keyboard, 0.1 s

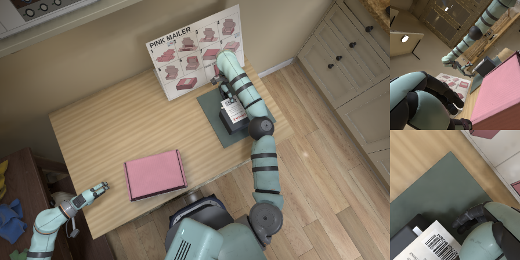R 147 980 414, 38 59 -72, -27 81 52, 58, tips 12 4 105, 18 75 106, 3 75 105. L -344 926 24, 43 82 38, -61 57 -54, 17, tips 13 -25 105, 18 -54 105, 4 -54 105. Base. Camera 1940, 0 96 27, 100 0 0

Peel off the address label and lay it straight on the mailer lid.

R> d1 r1 s2 k1 x5 thumb 0 5 0 index 0 -2 0 middle 0 -5 0
